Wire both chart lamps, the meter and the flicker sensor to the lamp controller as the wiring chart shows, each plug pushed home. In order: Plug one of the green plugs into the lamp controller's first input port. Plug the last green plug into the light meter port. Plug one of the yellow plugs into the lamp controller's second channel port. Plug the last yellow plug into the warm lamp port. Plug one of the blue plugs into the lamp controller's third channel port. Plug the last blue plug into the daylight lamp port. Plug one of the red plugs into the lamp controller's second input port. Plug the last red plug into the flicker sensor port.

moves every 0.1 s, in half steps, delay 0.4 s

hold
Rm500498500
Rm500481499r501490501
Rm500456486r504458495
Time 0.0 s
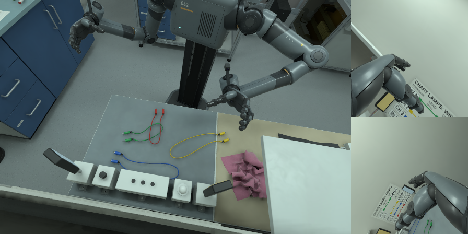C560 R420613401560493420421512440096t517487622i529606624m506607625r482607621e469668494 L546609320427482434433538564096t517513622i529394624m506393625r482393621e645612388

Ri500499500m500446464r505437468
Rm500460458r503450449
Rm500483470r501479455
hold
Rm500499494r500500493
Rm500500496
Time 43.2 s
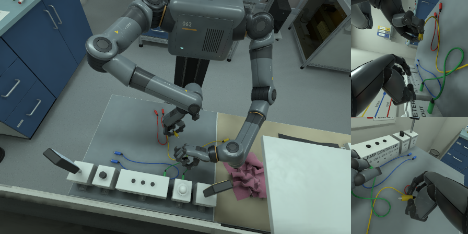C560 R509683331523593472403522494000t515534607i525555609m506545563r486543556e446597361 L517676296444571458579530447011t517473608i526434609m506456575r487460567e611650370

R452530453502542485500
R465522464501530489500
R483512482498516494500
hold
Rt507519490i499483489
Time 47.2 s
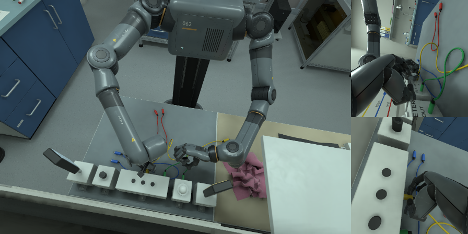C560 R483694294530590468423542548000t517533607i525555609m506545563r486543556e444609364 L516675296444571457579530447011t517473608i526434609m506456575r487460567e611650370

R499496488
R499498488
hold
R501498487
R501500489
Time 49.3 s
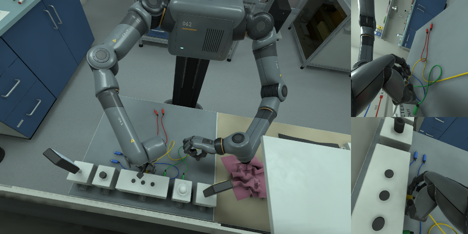C560 R483694293530590468423542548003t516532607i525558610m506545563r486543556e444608364 L529678308458585469582521447011t517473608i526434609m506456575r487460567e623645372

R548478584528534474500r500500504 L588528532533514456500
R547488560526536472500m500501503r500500503 L582528519535512455500
R540494541520532474500 L571526510532510458500
R532498526515526477500m500500501 L554518506526508468500
R521498517510518485500 L534512503519506478500
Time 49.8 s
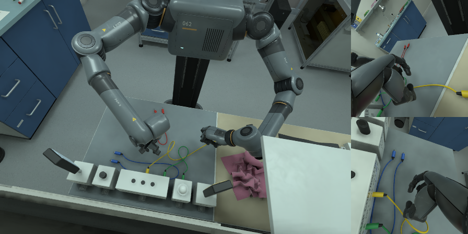C560 R488683313533589469431545556011t517527607i526566609m506543571r487540563e433603371 L553684326490599495581505442011t517473608i526434609m506456575r487460567e634636372

R511498509506508492500 L517506502
hold
L502500499499500498500
L500500500
hold
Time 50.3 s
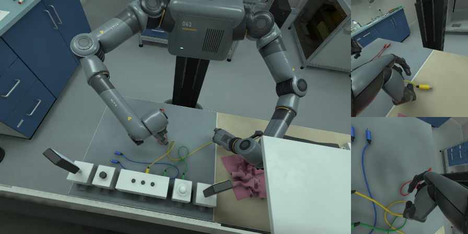C560 R498681324543586473458545579011t517527607i526566609m506544575r487540566e430607374 L570689330522596520576496435011t517473608i526434609m506456575r487460567e630631366

hold
L510514506500510500500
L518530512500518500500
L518536514500518500500
L515534510500514500500
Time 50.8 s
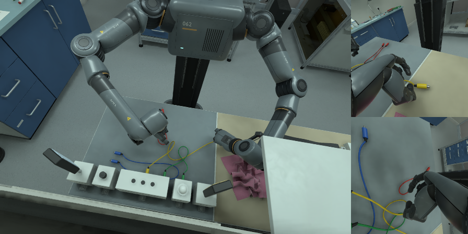C560 R498681324544586474459545579011t517527607i526566609m506544575r487540566e430607375 L571690330524595520576495435011t517473608i526434609m506456575r487460567e630631365

L510530506
L502522501500502500500
L500520500
L500518500
hold
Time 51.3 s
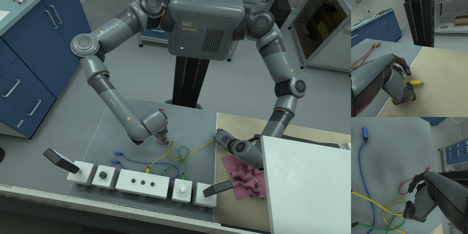C560 R498681324544586474459545579011t517527607i526566609m506544575r487540566e430607375 L575697332526595517567495426011t517473608i526434609m506456575r487460567e629633366

L501510502
Lt499501501
hold
Lt499498501i500502501
L501506502t499496501i499504501
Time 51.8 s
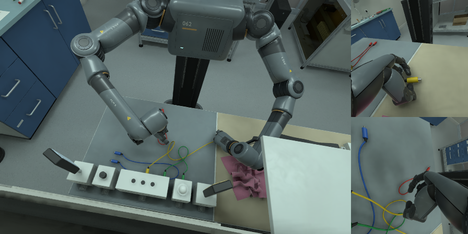C560 R498681324544586474459545579011t517527607i526566609m506544575r487540566e430607375 L575700332526595517567495426011t518472607i526434608m506456575r487460567e628634366

L501502502
Li500505500
Li500505500
R500500500 Lt500498500i500505500
Lt500503500i500505500
Li500505500
Lt501495498i500505497m500500499r500500499
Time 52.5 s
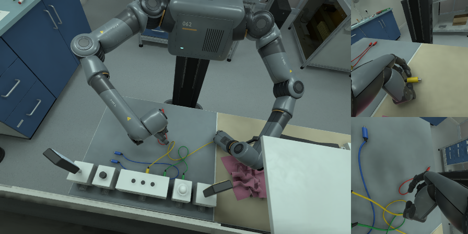C560 R498681324544586474459545579011t517527607i526566609m506544575r487540566e430607375 L575700332526595517567495426006t518470607i525439609m506456575r487460567e629634366

L502498499t501488496i499509494m500500497r500500497
L502492499t502483493i499512491
L502482499t502487495i499510493m500500497r500500497
L500474500t502491497i499508496m500500497r500500497
L500470500t502494499i499506498m500500497r500500497
